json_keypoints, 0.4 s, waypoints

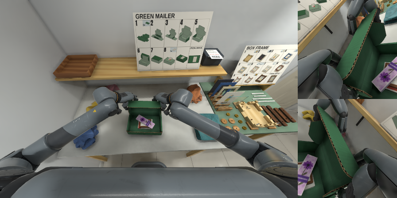R 475 -65 173, 5 4 -100, 77 63 6, 47, tips 16 16 124, 27 80 125, 6 79 125, -16 80 121. L 480 114 175, 5 -5 -100, -73 68 -7, 48, tips 16 -15 123, 27 -81 125, 6 -79 125, -15 -79 121. Base. Head 0 53. Camera 125 0 715, 60 0 -80, 0 -100 0
{"right": {"points": [469.1, -70.2, 293.1, 449.0, -86.6, 171.2, 501.1, -44.3, 175.5], "thumb": [15.7, 16.1, 123.6], "index": [26.6, 80.3, 124.9], "middle": [5.6, 79.5, 124.8], "ring": [-15.5, 79.5, 121.0]}, "left": {"points": [473.1, 120.1, 295.0, 454.8, 137.4, 172.8, 504.5, 91.5, 177.7], "thumb": [16.5, -15.4, 123.0], "index": [26.6, -80.5, 124.9], "middle": [5.6, -79.1, 124.5], "ring": [-15.5, -79.2, 121.2]}, "base": [0.0, 0.0, 0.000], "head": [0.000, 0.926]}

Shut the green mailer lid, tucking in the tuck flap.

{"right": {"points": [436.5, -79.5, 269.9, 430.2, -84.9, 145.7, 479.9, -43.7, 158.9], "thumb": [18.3, 16.4, 123.6], "index": [26.6, 78.9, 124.9], "middle": [5.6, 79.7, 124.9], "ring": [-15.3, 79.7, 121.0]}, "left": {"points": [440.3, 132.3, 272.0, 434.9, 137.4, 147.8, 481.7, 93.0, 161.4], "thumb": [18.0, -16.6, 124.0], "index": [26.6, -78.9, 124.9], "middle": [5.6, -79.3, 124.6], "ring": [-15.4, -79.4, 121.3]}}
